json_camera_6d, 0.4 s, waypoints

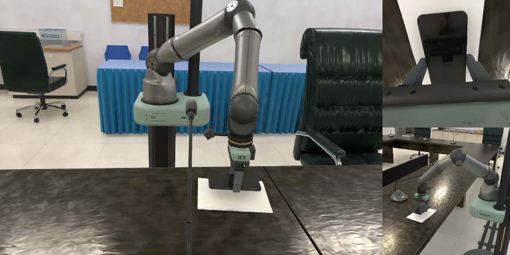R 130 156 783, -4 92 38, 3 -38 92, 72. Camera 1239, 4 -92 -38
{"arm": {"position": [0.130, 0.156, 0.783], "rotation": [-0.999, -0.046, 0.009, 0.027, -0.383, 0.923], "gripper": 0.072}}

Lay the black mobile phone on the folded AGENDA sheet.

{"arm": {"position": [0.134, 0.165, 0.778], "rotation": [-0.999, -0.041, 0.009, 0.024, -0.379, 0.925], "gripper": 0.060}}
